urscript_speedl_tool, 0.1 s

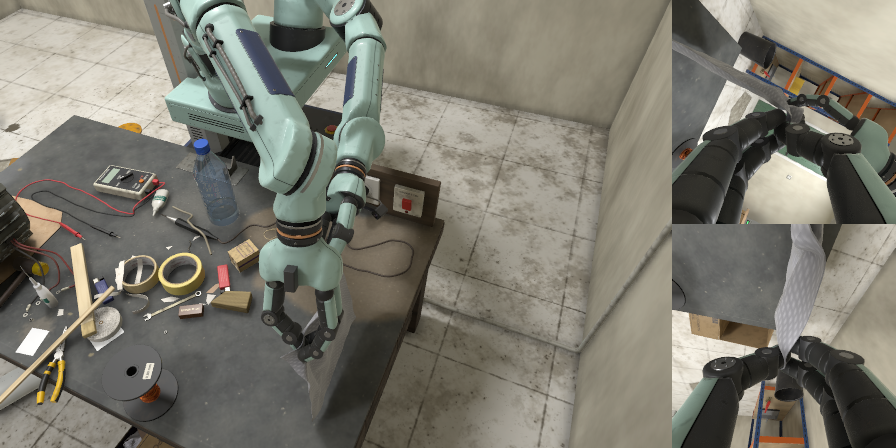R -77 649 338, -4 92 -38, 98 -4 -22, 0, tips 0 -4 175, 15 5 178, -15 6 178. L -45 656 482, -23 17 -96, 45 -85 -26, 0, tips 0 0 174, 15 -7 179, -15 -8 180. Camera 1305, -3 75 66, 100 4 0

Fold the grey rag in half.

speedl(in_tool([-0.004, -0.011, 0.002, 0.00, 0.00, 0.00]), a=5) # right
rq_move(255) # right
set_thumb([0.000, 0.000, 0.000]) # right
set_index([0.000, 0.000, 0.000]) # right
set_middle([0.000, 0.000, 0.000]) # right
speedl(in_tool([-0.008, -0.004, 0.005, 0.00, 0.00, 0.00]), a=5) # left
rq_move(255) # left
set_thumb([0.000, 0.000, 0.000]) # left
set_index([0.000, 0.000, 0.000]) # left
set_middle([0.000, 0.000, 0.000]) # left
